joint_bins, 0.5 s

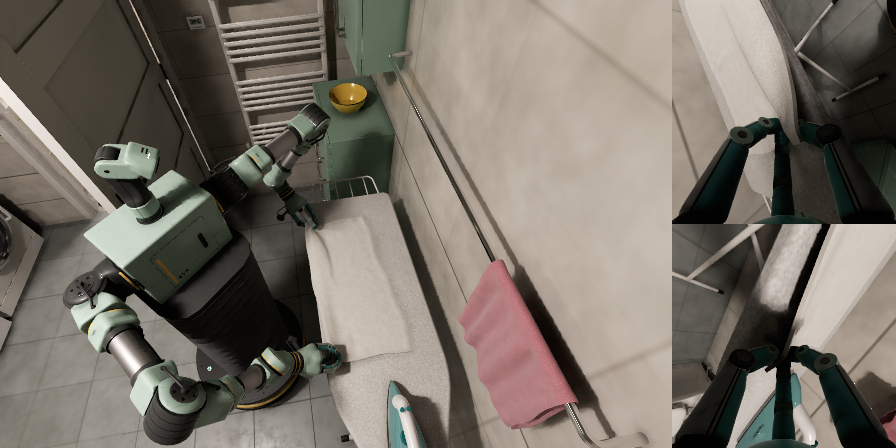R joints 96 9 -139 101 3 -27 129, 528 72 909, 39 61 -69, 49 50 71, 0, tips 0 -6 148, 0 9 146, -9 4 148. L joints 132 77 116 137 80 89 -27, 158 434 908, 72 -4 -70, -58 -58 -57, 0, tips 0 8 147, 5 -7 147, -6 -6 148. Torso joints 442. Camera 746 -144 2005, -38 47 -80, 81 58 -4

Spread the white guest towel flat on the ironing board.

127 131 131 130 133 127 120 70 128 128 128 128 128 128 128 128 128 132 131 122 130 125 130 123 72 128 128 128 128 128 128 128 128 128 126
